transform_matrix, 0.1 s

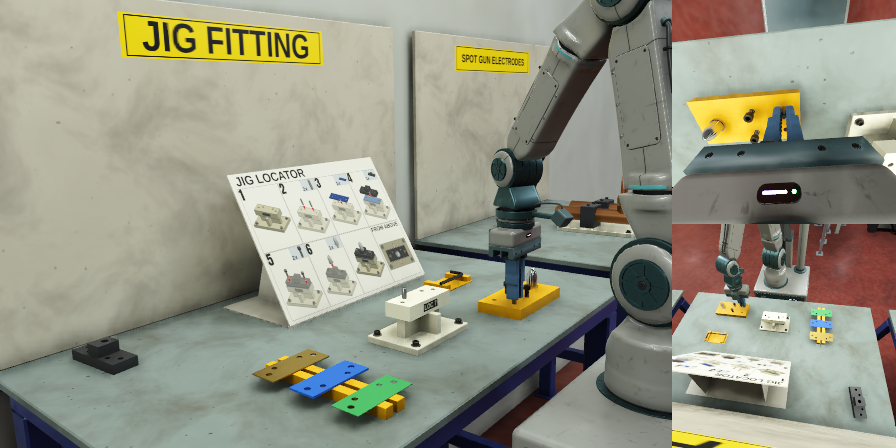R 342 -126 43, 0 0 -100, -2 100 0, 6. Camera -159 858 376, 68 -71 -18, -73 -69 -4
matrix: -1.000 -0.021 -0.003 0.342 -0.021 1.000 0.001 -0.126 0.003 0.002 -1.000 0.043; gripper: 0.006

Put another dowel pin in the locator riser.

matrix: -1.000 -0.022 0.000 0.343 -0.022 1.000 0.002 -0.126 0.000 0.002 -1.000 0.066; gripper: 0.000
